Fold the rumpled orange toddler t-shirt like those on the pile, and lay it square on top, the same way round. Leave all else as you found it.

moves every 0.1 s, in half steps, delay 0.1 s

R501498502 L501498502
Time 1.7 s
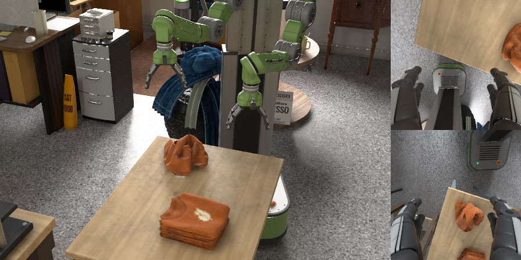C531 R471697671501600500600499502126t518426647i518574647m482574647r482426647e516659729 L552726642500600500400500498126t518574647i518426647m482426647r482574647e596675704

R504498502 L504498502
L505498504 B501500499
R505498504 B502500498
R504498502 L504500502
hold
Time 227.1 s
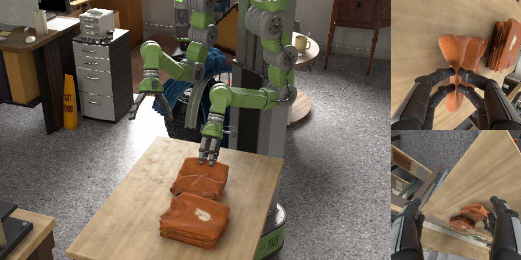C531 R458717637501584446592520533126t518426647i518574647m482574647r482426647e496706724 L512740598481582446473443423000t519508645i518492644m482493645r482509646e587706672

L494456478503500498500
L492454475503500498500
L491452473503500498500
L488450470504500500500
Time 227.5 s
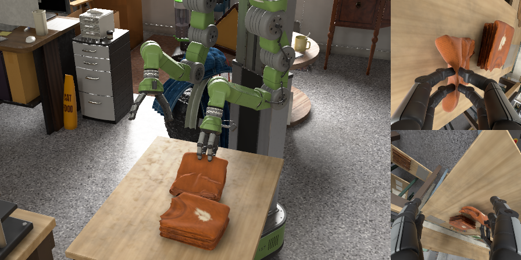C531 R458717637501584446592520533126t518426647i518574647m482574647r482426647e496706724 L510732593482583447473444422000t519508645i518492644m482493645r482509646e579708669

L486450469504500500500
L485448467506498499500
L485444464506498499500
L486442462506496499500
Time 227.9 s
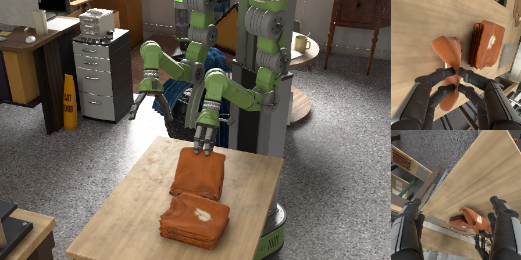C531 R458717637501584446592520533126t518426647i518574647m482574647r482426647e496706724 L507721586483585450473447419000t519508645i518492644m482493645r482509645e567709661

L486442462507496500500
L488442461507494500500e441480438
L487444459507492500500
L487450459510488501500
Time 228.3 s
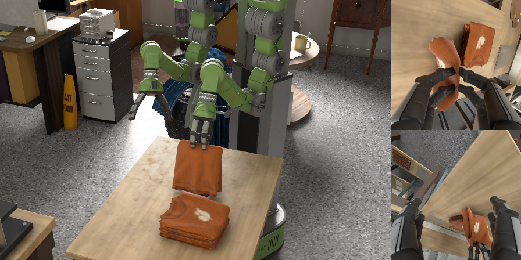C531 R458717637501584446592520533126t518426647i518574647m482574647r482426647e496706724 L504710578484588454475452416000t519508645i518492644m482493645r482509645e555705648

Re500502500 L485454460512486504500e466444453
L486456462513480506500
L485458464514474508500
L484462465515470509500
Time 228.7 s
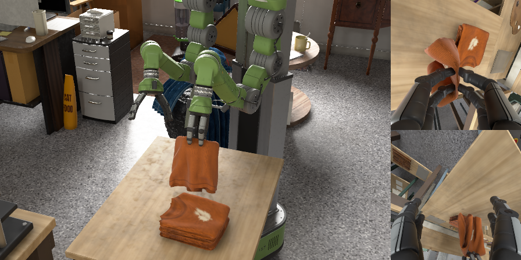C531 R458717637501584446592520533126t518426647i518574647m482574647r482426647e496706724 L501700569487591461485459410000t519508645i518492644m482492645r482509645e547695638

L484466465515466509500
L485474467514466508500
L486480469514466508500
L484486470514466508500
